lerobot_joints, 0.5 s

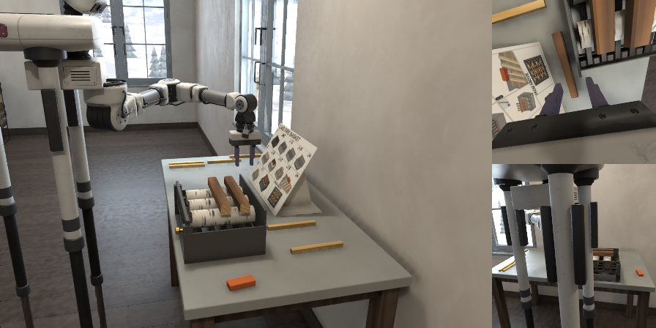R joints -58 95 90 110 85 88 37, 708 21 955, -1 0 -100, -100 -1 1, 44. Torso joints 677. Base. Camera 353 -1339 1424, 24 92 -32, 97 -25 2
{"j1.pos": -57.7, "j2.pos": 95.1, "j3.pos": 90.5, "j4.pos": 110.1, "j5.pos": 85.1, "j6.pos": 87.9, "j7.pos": 37.3, "grip.pos": 40, "t1.pos": 676.9, "forward.pos": 0.0, "left.pos": 0.0, "turn_left.pos": 0.0}

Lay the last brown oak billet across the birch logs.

{"j1.pos": -57.9, "j2.pos": 87.5, "j3.pos": 99.1, "j4.pos": 103.1, "j5.pos": 94.6, "j6.pos": 81.6, "j7.pos": 43.4, "grip.pos": 40, "t1.pos": 677.3, "forward.pos": 0.1, "left.pos": -0.1, "turn_left.pos": 0.0}
